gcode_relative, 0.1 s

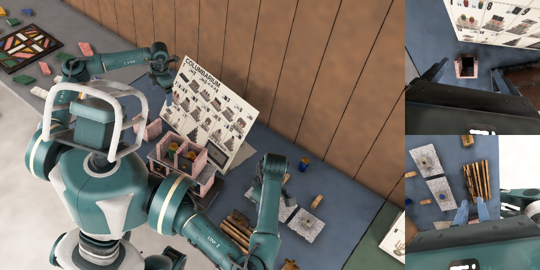R 202 -439 232, 0 1 -100, -97 26 0, 20. L 531 95 191, 1 0 -100, -51 -86 0, 104. Base. Camera -486 -507 1308, 61 25 -75, 42 -91 4

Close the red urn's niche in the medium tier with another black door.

T1 G91 G1 X-0.3 Y-4.8 Z-15.5 A-0.1 B-0.1 C-0.2 S20.3
